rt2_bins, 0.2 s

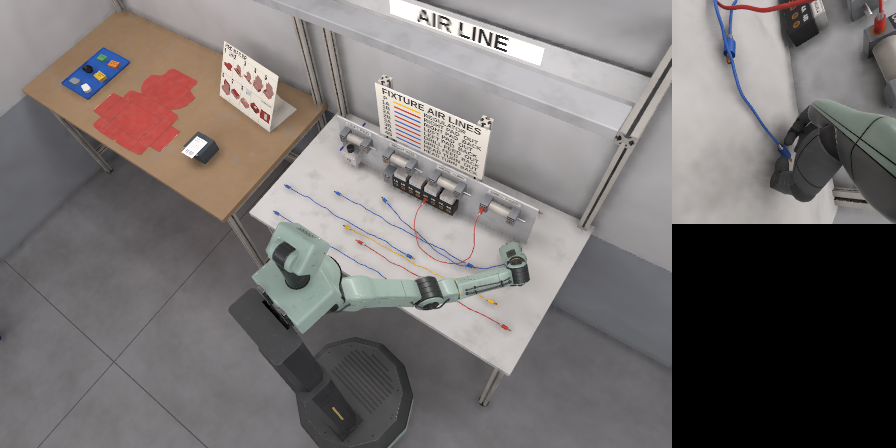R 786 -242 4, 38 -19 -91, 47 88 1, 11, tips 22 35 129, 23 78 130, 8 52 90, -13 49 80. Base. Camera -129 -599 1925, 24 46 -86, 73 -67 -15

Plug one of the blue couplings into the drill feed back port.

0 128 128 126 128 128 128 230 128 128 128 128 128 128 128 128 128 128 128 128 128 128 128
